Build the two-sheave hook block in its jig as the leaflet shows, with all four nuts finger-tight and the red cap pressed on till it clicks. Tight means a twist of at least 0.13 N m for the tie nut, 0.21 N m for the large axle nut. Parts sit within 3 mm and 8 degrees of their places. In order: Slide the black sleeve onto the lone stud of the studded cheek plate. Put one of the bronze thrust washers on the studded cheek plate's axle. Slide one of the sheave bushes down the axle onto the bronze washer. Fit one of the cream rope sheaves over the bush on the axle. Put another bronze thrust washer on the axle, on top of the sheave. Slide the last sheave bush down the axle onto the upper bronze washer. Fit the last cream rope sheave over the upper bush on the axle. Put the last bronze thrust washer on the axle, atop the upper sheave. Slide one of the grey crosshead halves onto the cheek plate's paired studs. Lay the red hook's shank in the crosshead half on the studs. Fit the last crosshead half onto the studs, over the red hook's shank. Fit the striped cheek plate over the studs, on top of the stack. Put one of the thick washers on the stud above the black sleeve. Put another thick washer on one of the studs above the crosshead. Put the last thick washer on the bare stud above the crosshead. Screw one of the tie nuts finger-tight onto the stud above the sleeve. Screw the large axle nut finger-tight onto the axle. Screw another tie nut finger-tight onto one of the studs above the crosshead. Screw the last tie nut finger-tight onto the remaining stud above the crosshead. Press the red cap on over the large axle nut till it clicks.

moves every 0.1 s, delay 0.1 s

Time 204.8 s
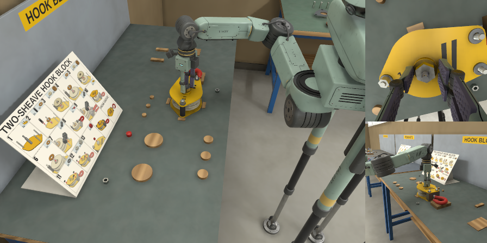C543 R505666488500600500539500592042e592621507

R500500500500443500500
R500500500500442500500e499504501
R500501500500443500500e500497499
R500500500500444500500e501495499
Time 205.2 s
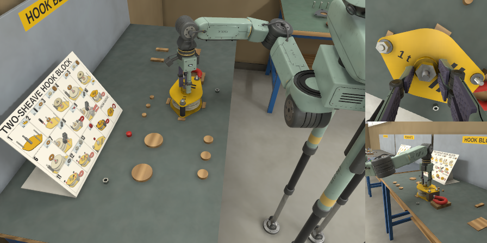C543 R505666488500600499457500590042e592622507

R501499500500444500500
R500500500500443500500e501499500
R500501500500443500500e500496499
R500499500500444500500
